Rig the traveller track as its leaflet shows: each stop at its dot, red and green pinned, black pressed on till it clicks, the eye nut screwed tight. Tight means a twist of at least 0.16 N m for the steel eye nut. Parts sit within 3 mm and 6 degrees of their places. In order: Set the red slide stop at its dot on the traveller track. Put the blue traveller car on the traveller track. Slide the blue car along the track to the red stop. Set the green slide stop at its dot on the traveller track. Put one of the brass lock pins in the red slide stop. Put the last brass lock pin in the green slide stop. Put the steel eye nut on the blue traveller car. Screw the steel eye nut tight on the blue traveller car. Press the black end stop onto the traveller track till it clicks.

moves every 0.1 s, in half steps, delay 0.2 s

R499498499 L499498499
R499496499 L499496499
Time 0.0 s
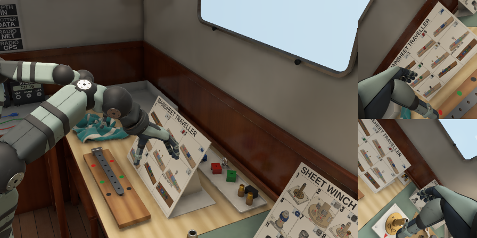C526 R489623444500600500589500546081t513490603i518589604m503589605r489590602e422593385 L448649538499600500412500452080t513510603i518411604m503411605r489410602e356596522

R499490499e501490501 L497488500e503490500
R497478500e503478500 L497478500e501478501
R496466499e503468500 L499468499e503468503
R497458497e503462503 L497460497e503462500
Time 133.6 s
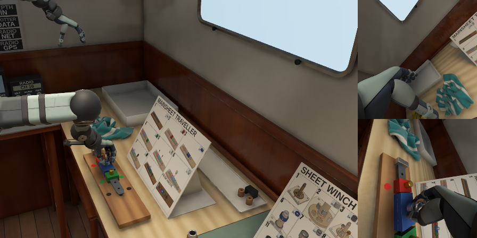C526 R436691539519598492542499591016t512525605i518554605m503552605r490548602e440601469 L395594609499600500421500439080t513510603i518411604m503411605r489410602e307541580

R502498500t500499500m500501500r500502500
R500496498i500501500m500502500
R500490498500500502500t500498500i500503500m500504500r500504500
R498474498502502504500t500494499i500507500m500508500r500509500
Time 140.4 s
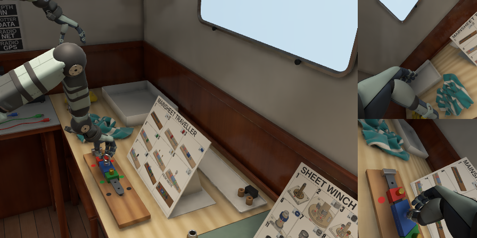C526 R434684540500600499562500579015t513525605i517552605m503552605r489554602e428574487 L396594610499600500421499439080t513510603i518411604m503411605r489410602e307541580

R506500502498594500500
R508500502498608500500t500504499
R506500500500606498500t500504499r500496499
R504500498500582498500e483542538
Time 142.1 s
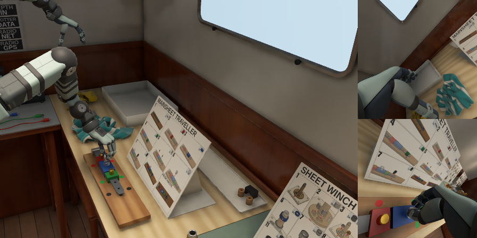C526 R437684542500600500594500466012t513527605i517552605m503552605r489552602e414585514 L395594610499600500421499439080t513510603i518411604m503411605r489410602e307541580

R498488496500482498500r500499500
R500474496500458498500
R498470496500426500500t500501500
R492474496500398502500t500499500r500502501
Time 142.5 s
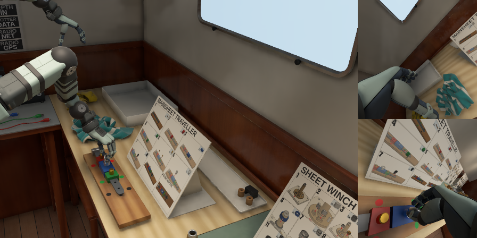C526 R437684542500600500596500471012t512527604i517552605m503552605r489551601e414583513 L396594610499600500421499439080t513510603i518411604m503411605r489410602e307541580

R490484494500396502500
R492492492502406500500
R492498494502412500500
R492500494502412500500e531486423
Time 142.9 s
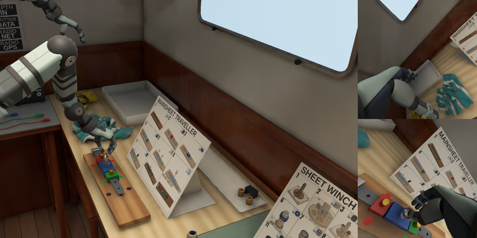C526 R436679541500600499594500534012t512527604i517552605m503552605r489552602e419572500 L395594610499600500421500439080t513510603i518411604m503411605r489410602e307541580

R494500494500410500500e519488440
R494496492500406500500
R496496490502398502500
R500498488502390502500
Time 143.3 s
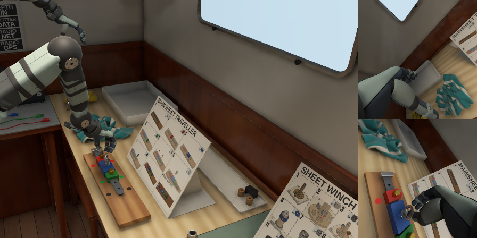C526 R435679540501600499554500584013t512527604i517552605m503552605r489552602e426569484 L396594609499600500421499439080t513510603i518411604m503411605r489410602e307542580

R502500488500384502500
R504500488500378500500
R504500490500378500500
R506500490500378500500
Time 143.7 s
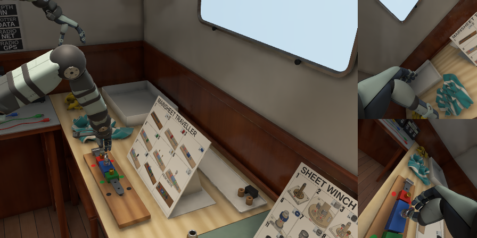C526 R434679537500600500480500598013t512527604i517552605m503552605r489552602e430573476 L396594609499600500421500439080t513510603i518411604m503411605r489410602e307542580

R506500492500380500500
R506502492498390500500
R502512496498418500500
R500522498498454502500
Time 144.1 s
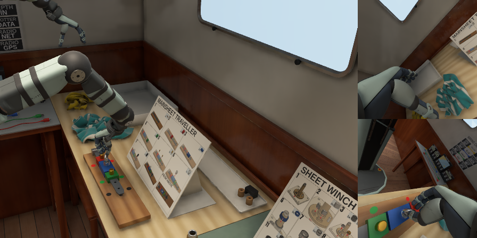C526 R437679536500600501411500545013t512527604i517552605m503552605r489552602e430581488 L396594610499600500421499439080t513510603i518411604m503411605r489410602e307542580

R496526498500500502500
R494524498500542500500
R492514500500584498500
R490502502500610498500
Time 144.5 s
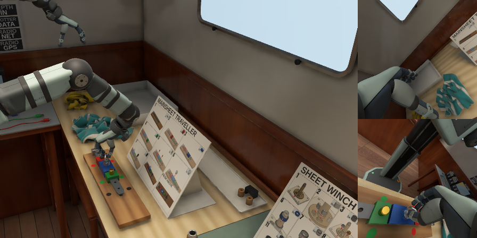C526 R437683536499600500401499510013t512527604i517552605m503552605r489552602e429588496 L396594610499600500421499439080t513510603i518411604m503411605r489410602e307542580

R488498504500620500500
R490498508500622500500t501500500e511468434
R494498510500620500500
R496498512500620500500t502501500
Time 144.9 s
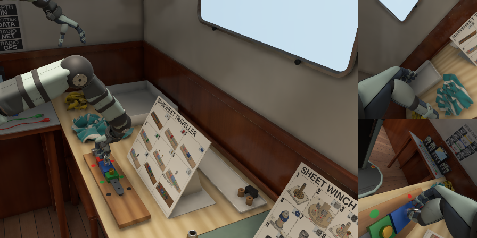C526 R435685536500600500432500573014t512526604i517552605m503552605r489554603e432581484 L396594609499600500421500439080t513510603i518411604m503411605r489410602e307541580

R498498512500616498500t502502500r500498499
R500498510500610498500r501497499
R500498508502600498500t501503500
R502500508500590498500
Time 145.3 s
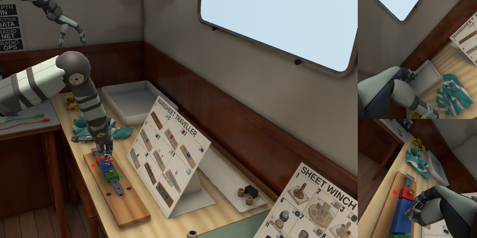C526 R434685539499600499513501599015t512525604i517552605m503552605r489554602e432576478 L396594609499600500421499439080t513510603i518411604m503411605r489410602e307541580

R502500506500584498500t501503500r500497499
R504498506500586498500
R504498506500586498500t501503500r500496499
R506498504500592500500
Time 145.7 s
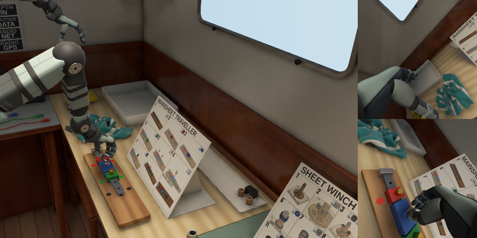C526 R435685540500600500572500569014t513525605i517552605m503552605r490554602e425574492 L396594609499600500421499439080t513510603i518411604m503411605r489410602e307541580

R510500502500606500500
R510500500498608498500t500504499
R506500500498584498500
R502500498500554500500
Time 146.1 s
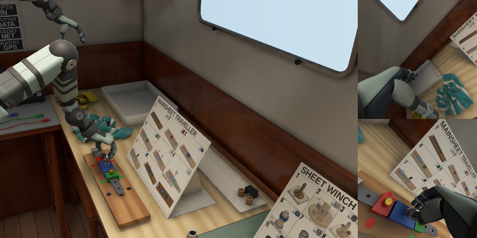C526 R437685541500600500600500508015t513525605i517552605m503552605r490552602e416578508 L395594610499600500421500439080t513510603i518411604m503411605r489410602e307541580

R500500498500526500500t500504499
hold
hold
Rr500498500
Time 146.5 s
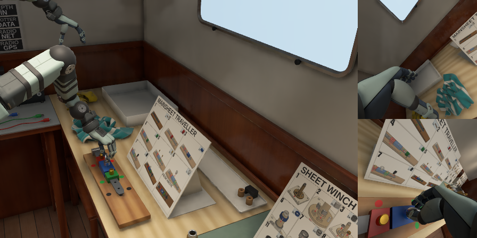C526 R438685542500600500594500466013t513526605i517552605m503552605r490552602e413584514 L396594610499600500421499439080t513510603i518411604m503411605r489410602e307541580

R500494498500492500500t500504498
R498482498500472500500e510480482
R498474496500444500500r500498499
R494472494500412500500r500499499
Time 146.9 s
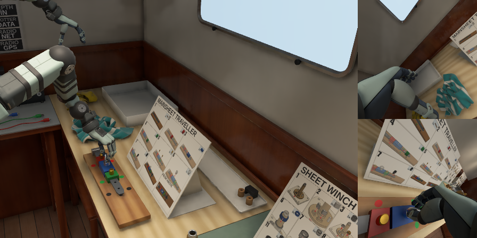C526 R438684542500600500595500467013t513527605i517552605m503552605r489552602e412583514 L395594610499600500421500439080t513510603i518411604m503411605r489410602e307541580

R490478492500394500500t500501500r500502500
R488488494500398502500t500498501
R492496494500410502500t500497501
R494500494502414500500e546490411
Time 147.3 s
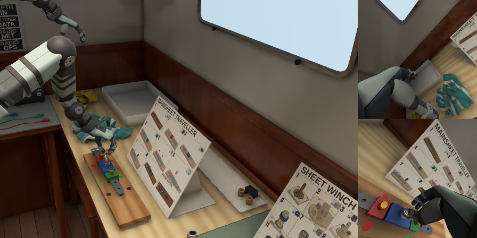C526 R437680541501600499599499514010t513530603i517552605m503552605r490550602e417573503 L395594610499600500421499439080t513510603i518411604m503411605r489410602e307541580

R494500492502414500500e538496415
R494498492502412502500
R494498492500404502500
R496498490500394502500
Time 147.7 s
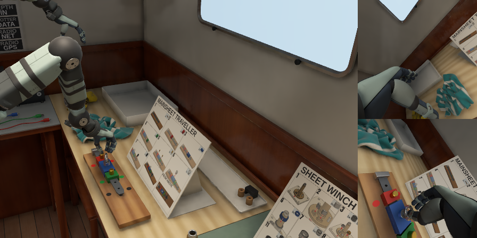C526 R435679540501600500563500578012t513527604i517552605m503552605r490552602e426570486 L396594610499600500421499439080t513510603i518411604m503411605r489410602e307541580

R500498490502384502500
R502498488502380502500
R504500488500378500500
R504500490500376500500
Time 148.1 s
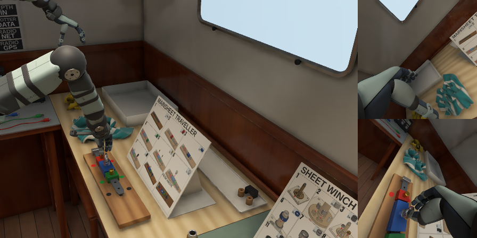C526 R434679538500600500493500600012t513527604i517552605m503552605r490552602e431573474 L396594609499600500421500439080t513510603i518411604m503411605r489410602e307542580

R504500492500378500500
R506498492500380500500
R506504492498400500500
R502516496498430500500
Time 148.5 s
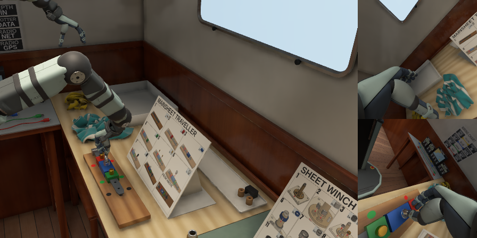C526 R436679536500600501418500557012t513527604i517552605m503552605r490553602e431580485 L396594609499600500421499439080t513510603i518411604m503411605r489410602e307541580

R498524498500474500500
R496526498500516500500
R494520498500560500500
R490510502500596500500
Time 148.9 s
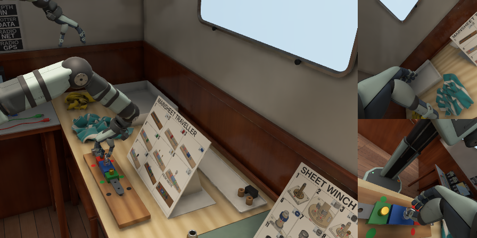C526 R437682536500600500400500508012t513527604i517552605m503552605r490553602e429587496 L396594610499600500421499439080t513510603i518411604m503411605r489410602e307541580

R490500504500616500500e521466420
R492498506500620500500
R494500508500620500500
R494500512500622498500r500497500
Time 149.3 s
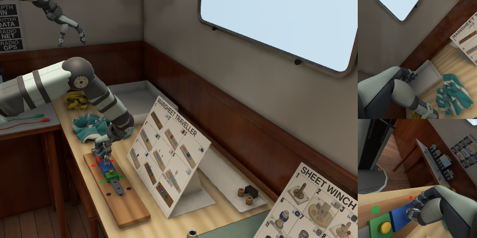C526 R436685536500600500417500555013t513526604i517552605m503552605r490554602e433583484 L396594610499600500421499439080t513510603i518411604m503411605r489410602e307542580

R496500512500620498500t500501500r500497499
R500500510500614498500r500497499
R502500508500604500500r500497499e487492538
R502498508502596498500
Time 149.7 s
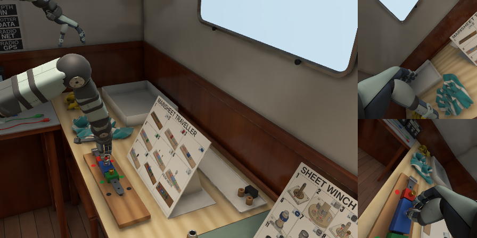C526 R434685539500600500501500600014t513525605i517552605m503552605r489554603e433578476 L396594609499600500421499439080t513510603i518411604m503411605r489410602e307542580

R504500506502588498500r500497499
R504500506500584498500t500503500
R506498504500586500500
R506498504500588500500r501497500
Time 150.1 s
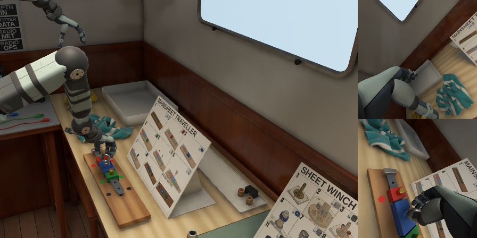C526 R435685540500600500566500576015t513525605i517552605m503552605r489553602e428576487 L396594609499600500421499439080t513510603i518411604m503411605r489410602e307541580

R508500504500598500500t500504499
R510500502500610498500
R508500500500600498500t500505499
R506500498498574500500t500505499
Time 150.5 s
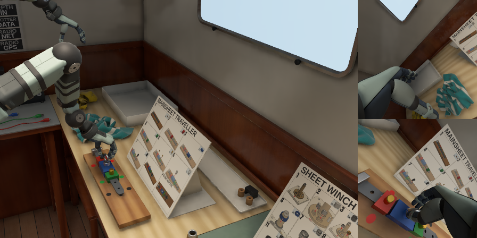C526 R436685541500600500598500521015t512524605i517552605m503552605r490552602e419579505 L395594610499600500421500439080t513510603i518411604m503411605r489410602e307541580

R502500498500542500500r500498499
R500500498500518500500t500505498
Rt501505498
hold
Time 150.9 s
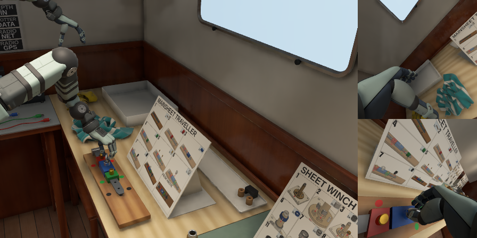C526 R438685542501600500594499467014t512525605i517552605m503552605r490553603e414585513 L395594610499600500421499439080t513510603i518411604m503411605r489410602e307541580

R500500498t501505499r500498499
hold
hold
hold
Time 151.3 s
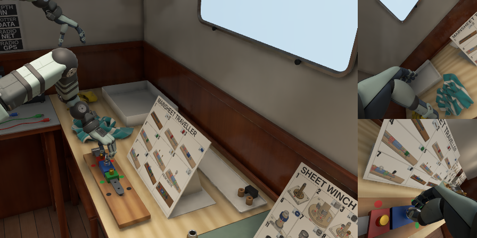C526 R438685542501600500594499465013t512526604i517552605m503552605r490552602e414585514 L395594610499600500421500439080t513510603i518411604m503411605r489410602e307541580

hold
hold
R498486496500478500500
R496474496500452500500
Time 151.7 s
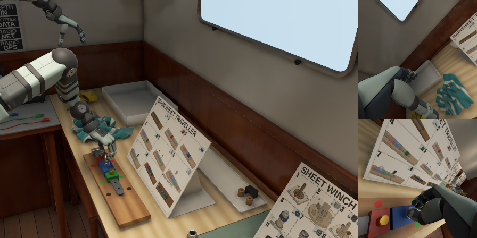C526 R438685542500600499594499465012t512527604i517552605m503552605r489552602e414585514 L395594610499600500421500439080t513510603i518411604m503411605r489410602e307541580

R494470496500420500500t500503500r500499500e525450448
R490476494500398502500t500501500r500501501
R488486492502396502500t500498500r500502501
R490494492502406500500t500497500
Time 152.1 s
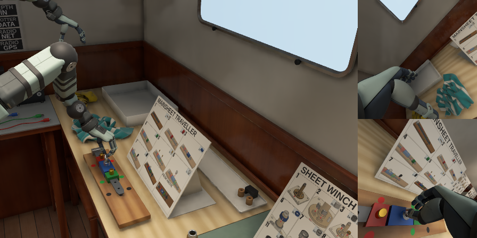C526 R437681542501600499600499498010t513530604i517552605m503552605r490551601e416579508 L395594610499600500421499439080t513510603i518411604m503411605r489410602e307541580

R492498494500412500500t500497500
R494500494500412500500e527484426
R494500494502410502500e517486438
R494496492502404502500
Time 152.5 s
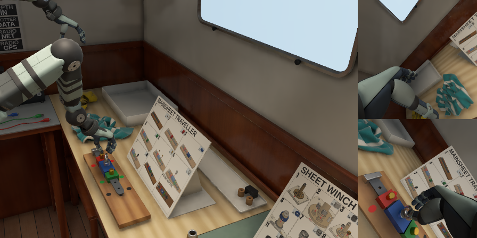C526 R435679540501600499577500563012t513528604i517552605m503552605r490553602e426572489 L396594609499600500421500439080t513510603i518411604m503411605r489410602e307541580

R496496490502396502500
R500498488502390500500
R500500488500384500500
R500500490500378502500
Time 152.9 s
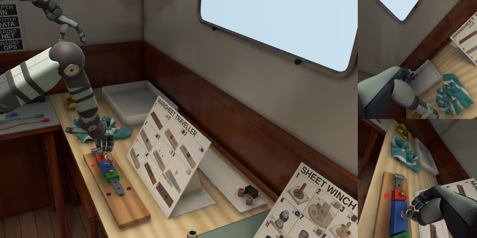C526 R434679539500600500519500598013t513527604i517552605m503552605r490553602e430572476 L395594610499600500421500439080t513510603i518411604m503411605r489410602e307542580

R502500490500376502500
R506500490500378500500
R508498492500380500500
R506502494500390500500
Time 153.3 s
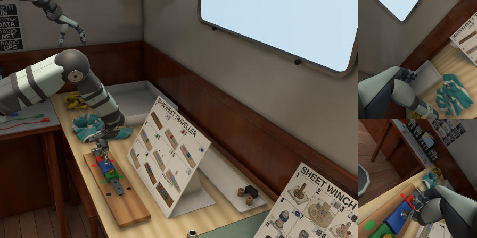C526 R435679536500600501437499578013t513527604i517552605m503552605r490553602e431577480 L396594609499600500421500439080t513510603i518411604m503411605r489410602e307542580

R504512494498420500500
R500522496498460500500
R498526498500504500500
R494524498500546500500
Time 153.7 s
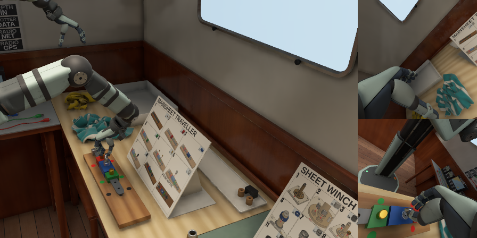C526 R437680535500600501401500513013t513527604i517552605m503552605r490553602e429586495 L396594610499600500421499439080t513510603i518411604m503411605r489410602e307541580

R492512500500586500500
R490502502500612500500e523466422
R490498506500620500500
R490498508500622500500r500498499
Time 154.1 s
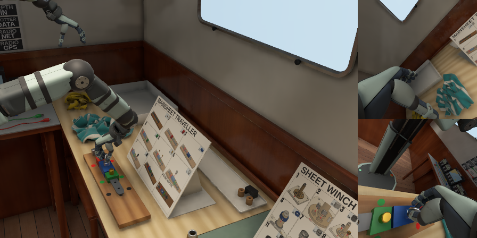C526 R436685536500600500408500539013t513527604i517552605m503552605r489554603e431586491 L396594610499600500421499439080t513510603i518411604m503411605r489410602e307541580

R494498510500622498500
R496498512500618498500t500501500r500497499
R500498512500616498500
R502498510500610498500t500502500r500497499
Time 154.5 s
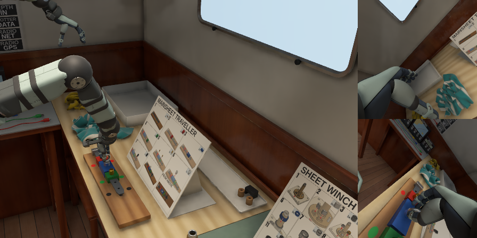C526 R434685537499600500462500593014t513526604i517552605m503552605r489554603e433579477 L396594609499600500421500439080t513510603i518411604m503411605r489410602e307541580

R502498508502598498500r500497499
R502500508502588498500t500503500
R504500506500586500500r500496499
R506500506500586500500
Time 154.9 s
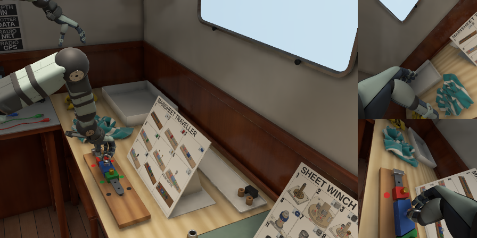C526 R434685540500600500549500587015t513525605i517552605m503552605r489554602e430576483 L396594609499600500421499439080t513510603i518411604m503411605r489410602e307541580

R506500504500588498500t500503500
R508500502500594498500t500504499r501497499
R510500502500608500500e463542571
R510498500500606500500
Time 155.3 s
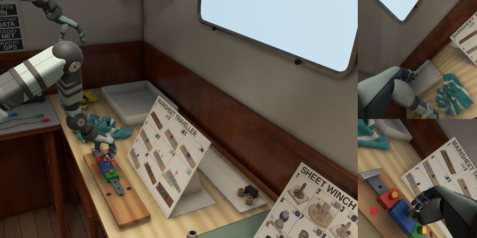C526 R436685541500600500590500543015t512525605i517552605m503552605r489553602e421577501 L396594610499600500421499439080t513510603i518411604m503411605r489410602e307541580

R506498498500582500500t501504499
R504500496500550500500t501504499
R500500496498524500500t501504499
hold
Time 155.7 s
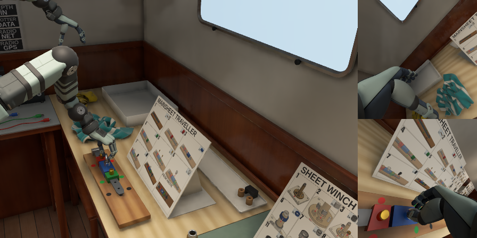C526 R438685542500600500597500475014t512526605i517552605m503552605r490552602e415584512 L395594610499600500421499439080t513510603i518411604m503411605r489410602e307541580

R500500498500500500500
Rr500498500
hold
Rt500504499
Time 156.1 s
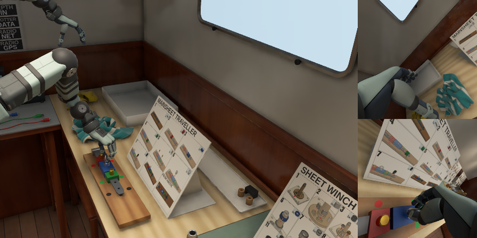C526 R438685542500600500594500465013t513526605i517552605m503552605r490552602e414585514 L395594610499600500421500439080t513510603i518411604m503411605r489410602e307541580

R498492496500490500500r500499500
R498482494500470500500
R498474494500442500500
R494472494500410500500r500501500
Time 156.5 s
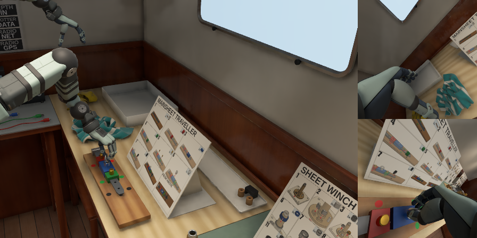C526 R438685542500600499595500468013t513527604i517552605m503552605r490552602e414585513 L395594610499600500421499439080t513510603i518411604m503411605r489410602e307541580

R488478494502394500500t500499500e541452419
R488488492502400500500t500497500e550470407
R492496492500410502500t500497501
R494500494500412502500e538486413
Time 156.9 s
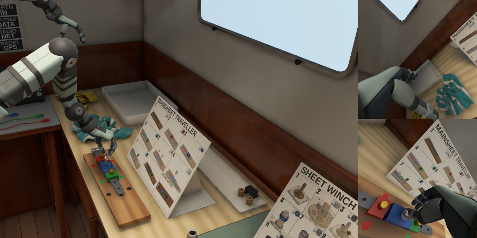C526 R437680541501600499599500516010t513530604i517552605m503552605r490552602e419574502 L395594610499600500421499439080t513510603i518411604m503411605r489410602e307541580

R494500494502412500500e521482434
R494496492502410500500
R494496490500400502500
R496498490500390502500
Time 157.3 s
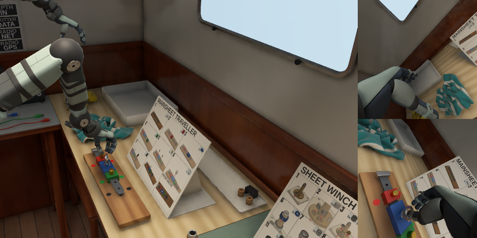C526 R435680540501600500561500579013t513527605i517552605m503552605r490552602e426570485 L396594609499600500421499439080t513510603i518411604m503411605r489410602e307541580

R500500488502382502500
R502500488502378502500
R504500490500378500500
R504500490500378500500
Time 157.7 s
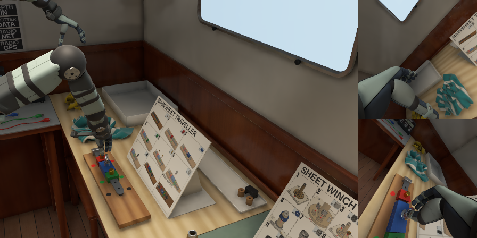C526 R434679538501600500500500600013t513527605i517552605m503552605r490552602e431573475 L396594609499600500421500439080t513510603i518411604m503411605r489410602e307541580

R504498492500378500500
R506500494500380500500
R504508496498406500500
R502518496498438500500
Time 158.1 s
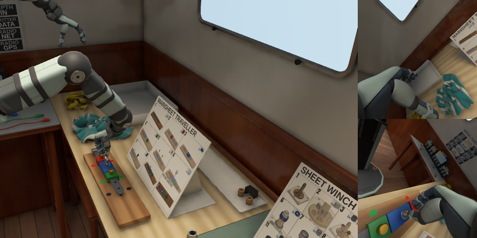C526 R436679536500600501415500553013t513527605i517552605m503552605r490552602e431580486 L396594610499600500421499439080t513510603i518411604m503411605r489410602e307541580

R498524496498482500500
R496526498500524500500
R492518500500568500500
R490506502500602500500
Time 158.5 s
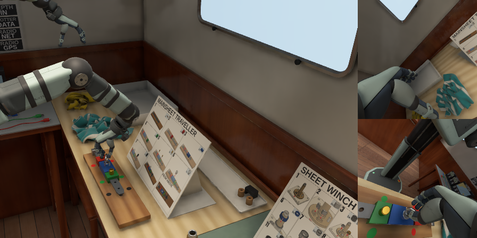C526 R437682535500600500400500507013t513527605i517552605m503552605r490552602e429588496 L396594610499600500421499439080t513510603i518411604m503411605r489410602e307541580

R488498504500618500500
R488498506502620500500
R490498510500622500500e507474442
R492498512500622500500t501502499e503480460
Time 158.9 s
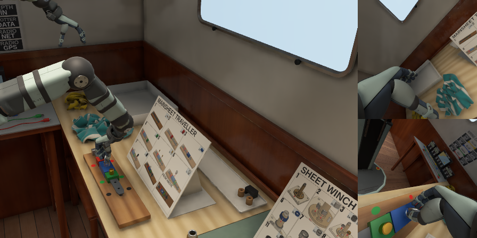C526 R436685536500600500426500567015t512525605i517552605m503552605r489554603e432583485 L396594609499600500421499439080t513510603i518411604m503411605r489410602e307541580

R496498510500616500500t501503499
R498500510500614498500
R498500510500604498500r500498499
R500498508500592498500t502503499
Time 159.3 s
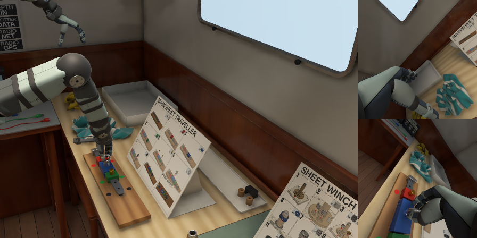C526 R434685538500600500504500600015t512525605i517552605m503552605r489554603e433578477 L396594609499600500421500439080t513510603i518411604m503411605r489410602e307541580

R502498506500586500500
R502498506500586500500t502503499r500497499
R504498506500586498500t501503499
R506498506500588498500
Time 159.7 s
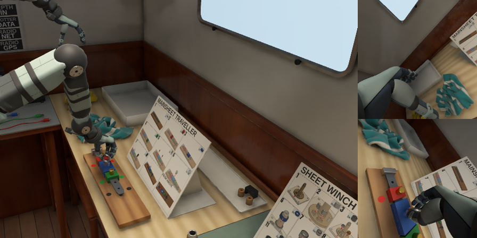C526 R435685540499600500567501574014t512526604i517552605m503552605r489554602e427575489 L396594610499600500421499439080t513510603i518411604m503411605r489410602e307541580

R508498504500602498500t501504500
R508500502498612498500t501502500
R506500498498594498500t500505499i500497499m500499500r501499500
R504500496500566500500t501509497i500495498m500498499
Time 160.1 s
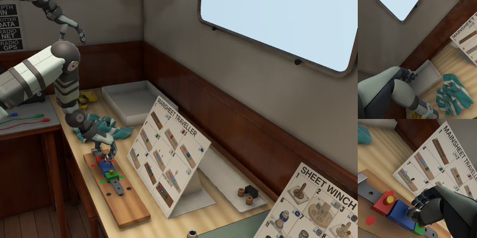C526 R436685541500600500596500527014t513526604i517552605m503552605r489553602e418579507 L395594610499600500421499439080t513510603i518411604m503411605r489410602e307541580

R502500496500536500500t501508498i500496499
Rm500499500
Ri500499500
Rt500505499
